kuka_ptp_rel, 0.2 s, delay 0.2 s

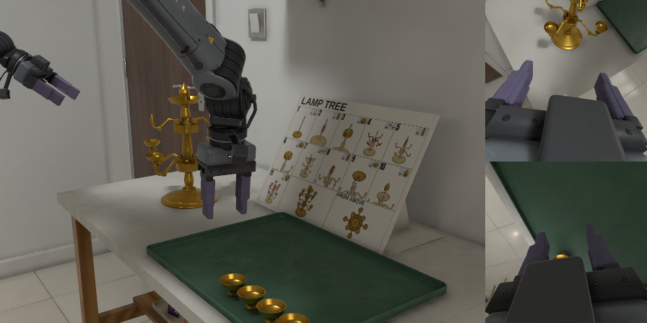R joints -49 -2 19 97 -26 -46 -41, 49 -311 118, 4 8 -100, 73 -68 -3, 56. L joints 7 67 -62 99 -16 20 24, 309 238 275, 24 -77 -59, -95 -30 0, 94. Torso joints 781. Base. Camera -828 -702 450, 90 36 -25, 37 -93 -2

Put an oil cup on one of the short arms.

R: PTP_REL {A1 -0.84, A2 0.34, A3 1.58, A4 -3.58, A5 0.84, A6 3.48, A7 0.27}
R: GRIP(60.0)
